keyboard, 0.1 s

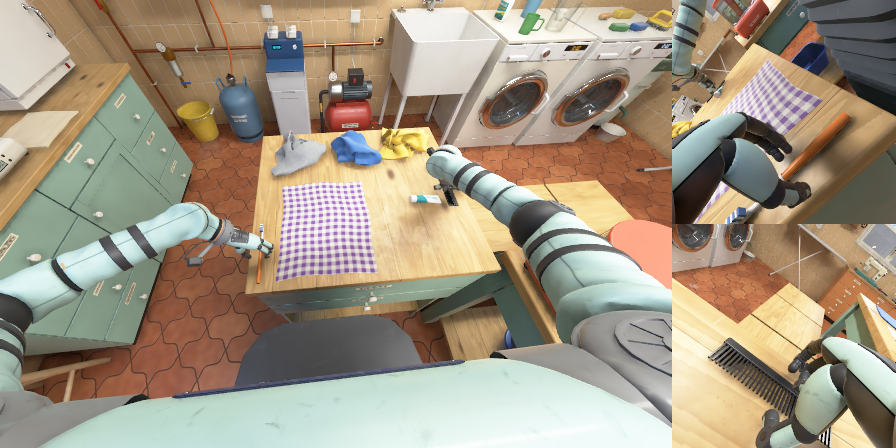R 393 599 521, -1 98 20, 100 0 4, 31, tips 12 9 91, 13 70 91, 5 37 62. L -219 587 261, 0 100 -1, -99 0 -10, 36, tips 13 -15 104, 18 -64 105, 3 -64 105. Base. Head -6 54. Camera 1425, 1 85 53, 100 -1 0

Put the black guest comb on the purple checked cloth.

R> a1 f4 L> f2 s1 x1
